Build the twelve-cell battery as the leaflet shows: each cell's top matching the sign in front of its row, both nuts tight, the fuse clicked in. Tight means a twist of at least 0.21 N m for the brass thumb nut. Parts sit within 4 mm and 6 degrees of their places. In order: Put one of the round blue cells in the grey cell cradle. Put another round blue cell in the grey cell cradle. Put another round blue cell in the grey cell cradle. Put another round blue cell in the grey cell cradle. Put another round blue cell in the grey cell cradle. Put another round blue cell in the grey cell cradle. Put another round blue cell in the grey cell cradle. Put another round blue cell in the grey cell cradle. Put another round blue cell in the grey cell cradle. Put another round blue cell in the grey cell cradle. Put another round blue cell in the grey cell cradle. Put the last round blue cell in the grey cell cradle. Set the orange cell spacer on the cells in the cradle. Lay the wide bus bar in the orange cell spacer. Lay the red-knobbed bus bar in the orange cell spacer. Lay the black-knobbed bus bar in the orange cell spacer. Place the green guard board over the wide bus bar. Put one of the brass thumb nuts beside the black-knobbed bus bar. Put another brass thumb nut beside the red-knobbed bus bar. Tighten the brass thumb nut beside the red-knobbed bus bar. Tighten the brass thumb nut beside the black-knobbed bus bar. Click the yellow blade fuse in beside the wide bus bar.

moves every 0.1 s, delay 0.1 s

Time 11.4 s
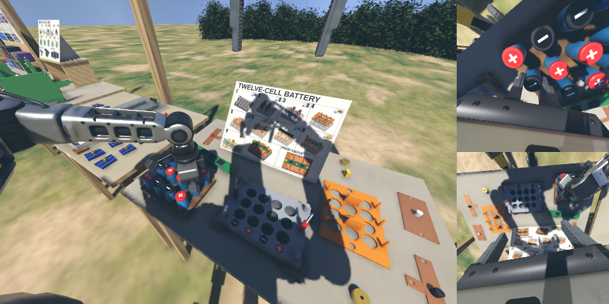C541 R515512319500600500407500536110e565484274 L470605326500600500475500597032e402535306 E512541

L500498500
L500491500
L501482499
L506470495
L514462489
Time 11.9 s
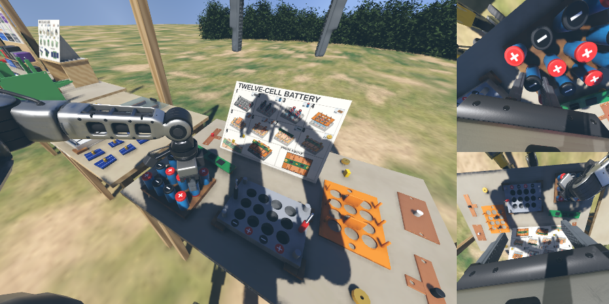C541 R515512319500600500407500536110e565484274 L470601326500600500475500597032e402533305 E512541

L526469479e517484510
L535482471e527487515
L542491471e536491518
L545495474e543495518
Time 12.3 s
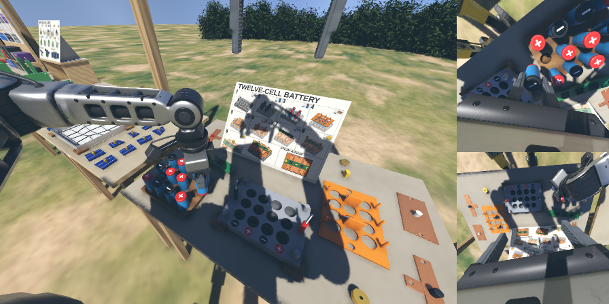C541 R515513319500600500407500536110e565484274 L480589318500600501475499597032e409528310 E512541

L548498480e548496516
L551500487
L552502494
L552503500
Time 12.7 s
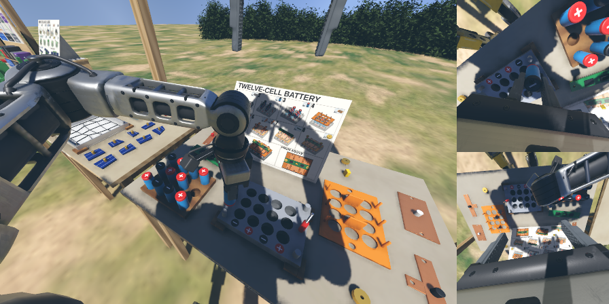C541 R515512319500600500407500536110e565484274 L498587309499600500475499597032e430525317 E512541

L552505507
L551507512
L545509512e543505495
L537511511
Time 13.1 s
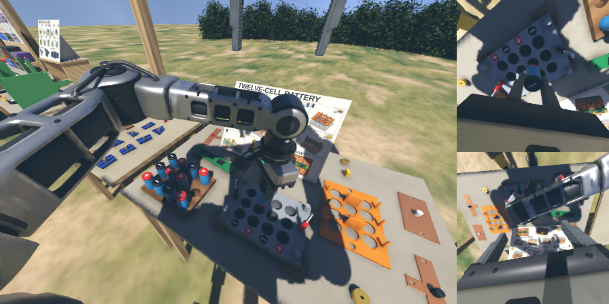C541 R515512319500600500407500536110e564484274 L525589311499600500475500597032e453528318 E512541

L521513507
L506514503
L499509502
hold
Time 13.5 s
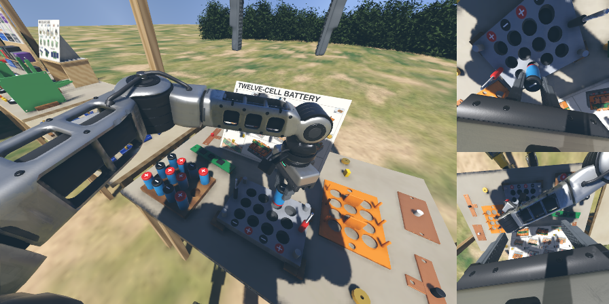C541 R515512319500600500407500536110e564484274 L535594313500600500475500597032e463531316 E512541

hold
hold
hold
L500504500
L500508499
